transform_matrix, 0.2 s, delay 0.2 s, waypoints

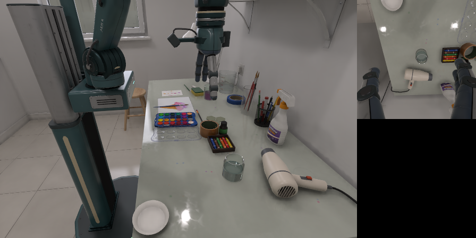R 392 -321 348, 0 0 -100, 0 100 0, 106, tips 0 -63 122, 10 62 123, -10 62 123. Camera 281 -742 495, 8 87 -49, 99 -11 -2
matrix: -1.000 -0.001 0.000 0.392 -0.001 1.000 0.001 -0.321 0.000 0.001 -1.000 0.348; gripper: 0.106; thumb: 0.000 -0.063 0.122; index: 0.010 0.062 0.123; middle: -0.010 0.062 0.123

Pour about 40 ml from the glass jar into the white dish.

matrix: -0.999 -0.036 -0.017 0.395 -0.036 0.999 -0.016 -0.317 0.018 -0.016 -1.000 0.342
